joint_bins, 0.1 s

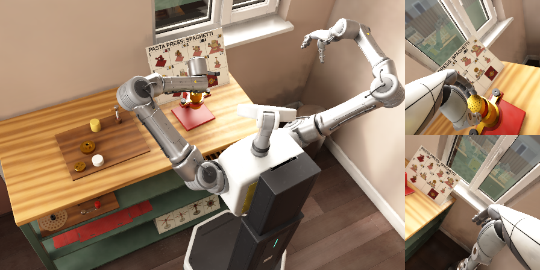R joints 42 147 -51 101 -31 55 155, 384 -544 347, 0 0 -100, 100 0 0, 104, tips 9 -10 133, 25 112 135, 7 113 135, -11 113 131. L joints 127 51 -101 125 81 -52 82, 555 -29 229, 0 0 -100, -90 43 0, 41, tips 14 -23 134, 26 -79 135, 7 -80 135, -11 -46 60. Torso joints 579. Base. Camera -575 711 1554, 51 -36 -78, -51 -86 6

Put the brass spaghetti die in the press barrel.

128 128 128 128 128 128 128 255 128 128 128 128 128 128 128 128 128 128 128 128 128 126 128 128 127 126 133 63 128 128 128 128 128 128 128 128 128 128 128 128 128 128 128 128
